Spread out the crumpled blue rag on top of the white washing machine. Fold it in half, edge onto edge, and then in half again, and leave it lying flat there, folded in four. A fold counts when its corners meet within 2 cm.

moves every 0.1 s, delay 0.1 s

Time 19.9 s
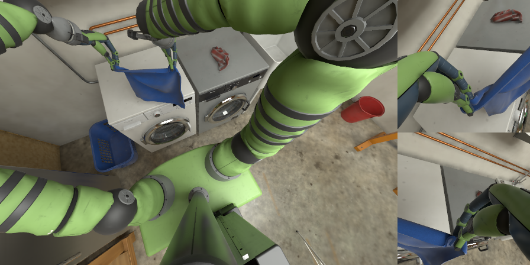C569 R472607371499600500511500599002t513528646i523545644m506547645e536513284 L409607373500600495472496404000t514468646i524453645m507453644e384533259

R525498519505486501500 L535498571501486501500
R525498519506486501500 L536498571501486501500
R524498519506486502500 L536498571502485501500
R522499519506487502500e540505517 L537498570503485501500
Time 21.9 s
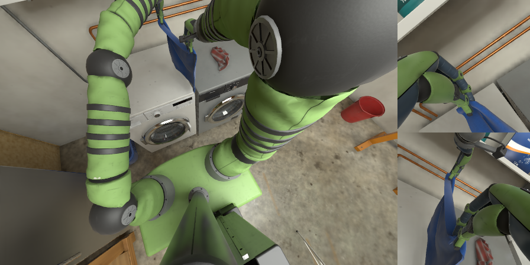C569 R490607397487595528469469590002t514529646i523546645m506546644e523515277 L452607449491597520532522408000t513468646i524454645m507453644e440568321

hold
R500499498500499500500
R499499497 L498499498
L498499497
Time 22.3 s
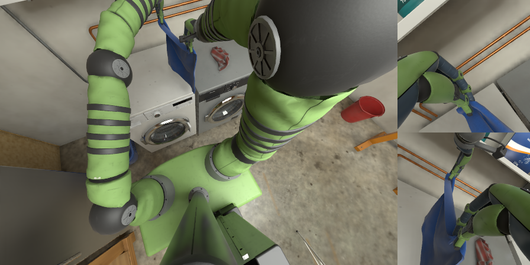C569 R490607397487595528469469590002t514529646i523546645m506546644e523515277 L452607449491597520532522408000t513468646i524454645m507453644e440568321

hold
R499499498
hold
hold
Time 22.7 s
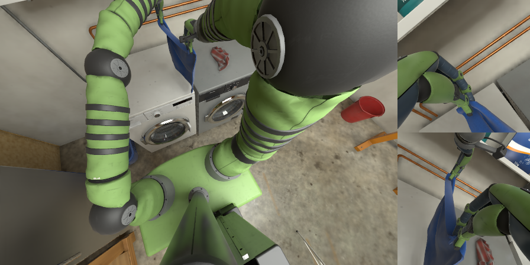C569 R490607396487595528469469590002t514529646i523546645m506546644e524515277 L452607449491597520532522408000t513468646i524454645m507453644e440567320

hold
R493503498 L495503499
R485509497499499499500 L489510500499500499500
R471520495497497497500 L478520500497500499500
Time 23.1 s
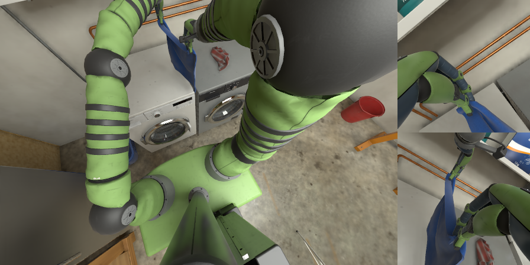C569 R490607396487595528469469590002t514529646i523546645m506546644e523515277 L451607449491597520532522408000t513468646i524454645m507453644e440567320

R459529493495495496500e473508518 L469530501495500498500
R449537491494494495500e465511521 L463537500494501498500
R444541490493493495500m500494497e459514521 L458542499494501497500
R441543487494493495500e455517520 L454543495494502497500
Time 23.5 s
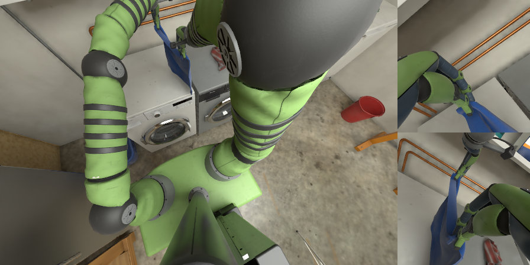C569 R480615395489597524464474590002t514529646i523546645m506546644e515517281 L444615449492598516532518407000t513468646i524454645m507453644e435570322

R440545485494493496500t501516499e453520517 L452544492494503497500
R440545483494494497500e453522514 L450544489494505497500
R441545482494494497500 L449544487494506498500
R441544481495494497500 L449544486494506498500e455514496
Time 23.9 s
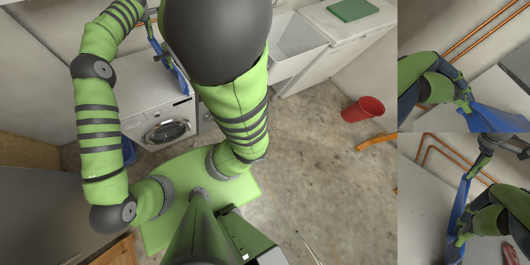C569 R462628391493598517457482588002t515529646i523546645m506546644e502522286 L430628448495599510530511405000t513468646i524454645m507453644e424572322

R441544481495493497500 L449544485494506498500t502484499
R441545481495493497500 L449544485494506497500
R441545481495493497500 L448544485494506497500
R441544481495493497500 L448544485495507498500
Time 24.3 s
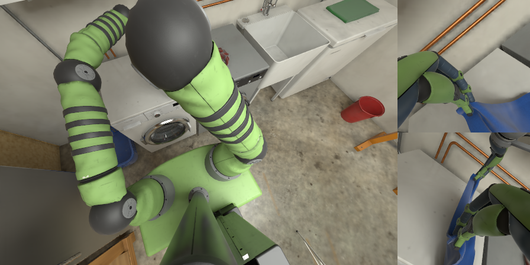C569 R444642386496599511451489586002t515529646i523546645m506546644e490529291 L415642443498600504524504403000t514468646i524454645m507453644e411576321

R441543481495493497500 L448543484495507498500
R440540479495492497500 L446541481496507499500
R439537478495491498500 L443538479497506499500
R438533476496490499500 L440535476498506499500
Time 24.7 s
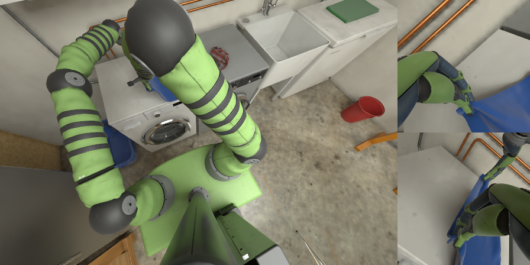C569 R426656380499600505444495583002t515529646i523546645m506545644e486535304 L399656439500600498517498401000t514468646i524454645m507453644e400583320

R437531474496489499500 L439533474499506499500
R437531473497489499500 L438532472500507500500
R438531473497489499500 L438531473500507500500
R441530475497490499500 L442531474500506500500e463528482
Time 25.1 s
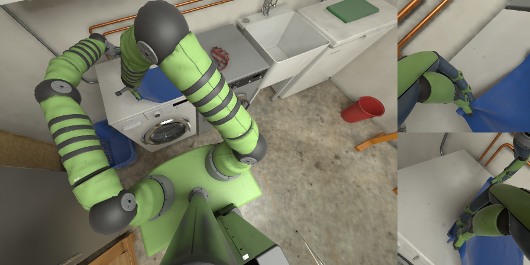C569 R407667372501600501435500576001t515529646i523546645m506545644e482544317 L380667432501600497511497401000t514468646i524454645m507453644e387588315

R447529476497492500500 L447530476500505500500e468530484
R458528481498495500500 L459528480e475527488
R471525486 L470525485
R484520491 L483519491
